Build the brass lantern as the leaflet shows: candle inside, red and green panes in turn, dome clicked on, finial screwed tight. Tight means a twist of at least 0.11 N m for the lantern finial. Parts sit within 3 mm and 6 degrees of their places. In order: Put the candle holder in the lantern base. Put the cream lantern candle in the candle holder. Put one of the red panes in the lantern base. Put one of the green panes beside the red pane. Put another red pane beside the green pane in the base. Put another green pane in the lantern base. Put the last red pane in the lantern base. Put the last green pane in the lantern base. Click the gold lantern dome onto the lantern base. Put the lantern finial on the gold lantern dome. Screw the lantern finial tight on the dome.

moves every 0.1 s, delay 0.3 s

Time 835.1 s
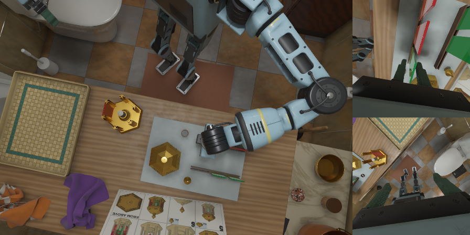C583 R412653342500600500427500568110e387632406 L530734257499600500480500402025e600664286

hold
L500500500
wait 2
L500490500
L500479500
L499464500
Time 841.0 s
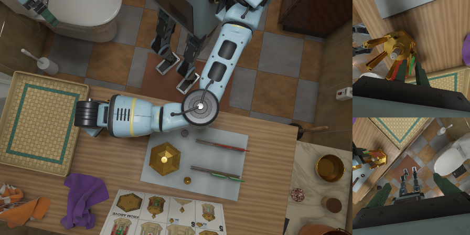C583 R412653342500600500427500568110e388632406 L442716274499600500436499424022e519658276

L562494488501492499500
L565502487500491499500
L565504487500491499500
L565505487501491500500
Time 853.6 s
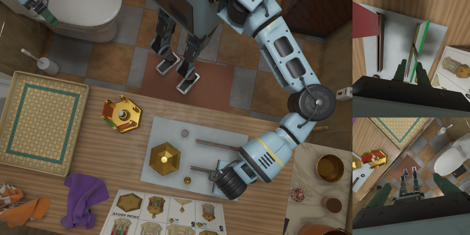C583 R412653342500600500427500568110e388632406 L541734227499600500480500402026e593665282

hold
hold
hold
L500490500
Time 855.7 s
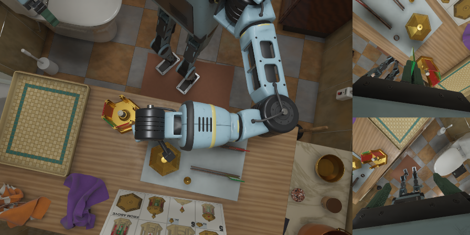C583 R412653342500600501427499568110e387633406 L478694270500600501401500487003e557654271

L473509520500516500500
L489513508500507501500
L498509501
L501503499
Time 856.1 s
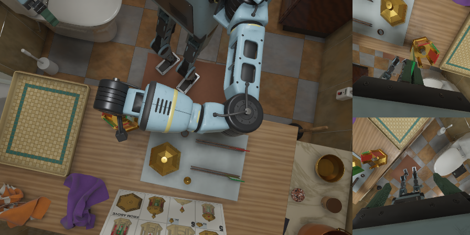C583 R412653342500600501427500568110e388632406 L463694282501600500401501517003e538653272

hold
L500500500
L500501500
L500505499501500499500
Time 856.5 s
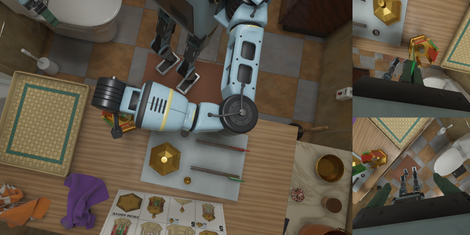C583 R412653342500600500427500568110e388632406 L462697282500600501402499518003e538654271

L500509499
L499510500
L500509500
L500508500
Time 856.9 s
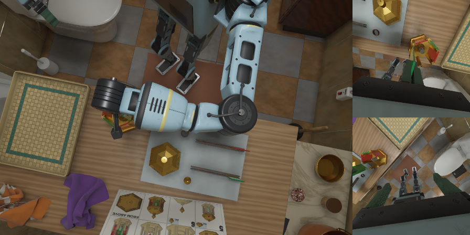C583 R412653342500600500427500568110e388632406 L462699282501600502402500518003e538655271

L500507500
L500504500
hold
hold
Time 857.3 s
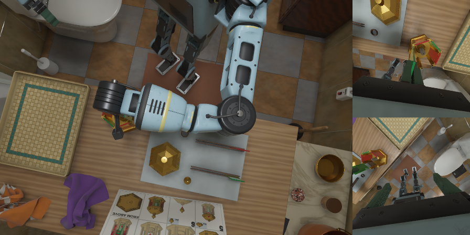C583 R412653342500600500427500568110e388632406 L462702282500600501402500518003e538657271

L500508500
L500518500
L500527500
L500532500
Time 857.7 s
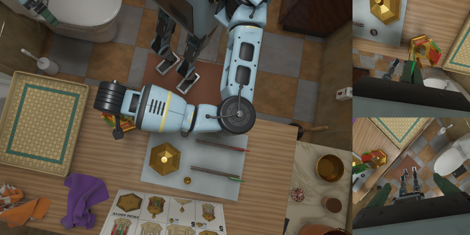C583 R412653342500600500427500568110e388632406 L462705282501600501402500518003e538658271

L501535501
L501533501
L501531500e501511500
L500526500
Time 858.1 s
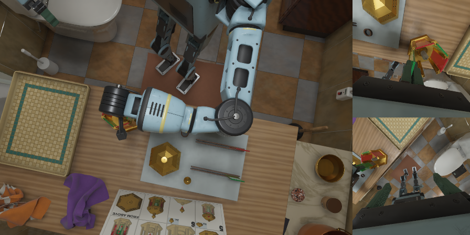C583 R412653342500600501427500568110e388632406 L462717282500600501402500518003e539664271

L500519500
L500512500500500500519
hold
L500501500
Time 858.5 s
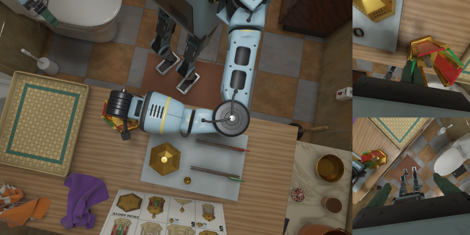C583 R412653342500600501427500568110e387632406 L462729282500600501402500518003e539669271

L500500500
hold
hold
L500491500
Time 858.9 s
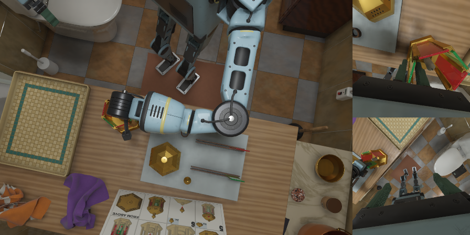C583 R412653342500600500427500568110e387632406 L462730282500600501402500518022e539669271

L500480500
L501465500500499500500
L505458498500497500500
L521465492500490500500
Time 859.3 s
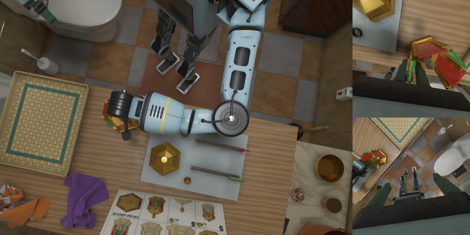C583 R412653342500600501427500568110e387632406 L462726282500600501402500518022e539667271

L540479487500482499504
L554491483500477499500
L561496481500474500500
L562500481500473500500e563497508
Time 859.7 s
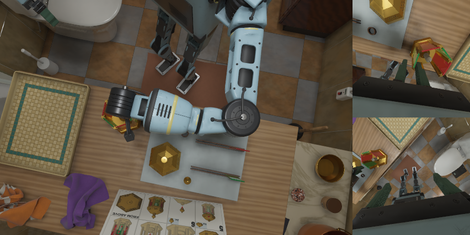C583 R412653342500600500427500568110e387632406 L471712279500600501400500503026e548661270

L560501481500473500500
L558502481500474499500
L560503480501473499500
L560503480501473499500
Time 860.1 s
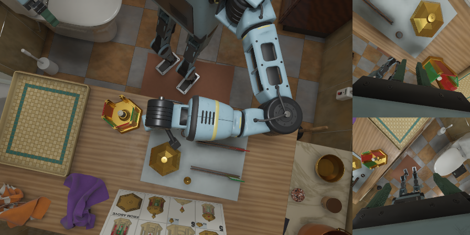C583 R412653342500600500427500568110e387632406 L498711271499600501407500464026e575661274

L560502481500474500500
L560501481499473500500
L559502481500473499500
L560503480500473499500
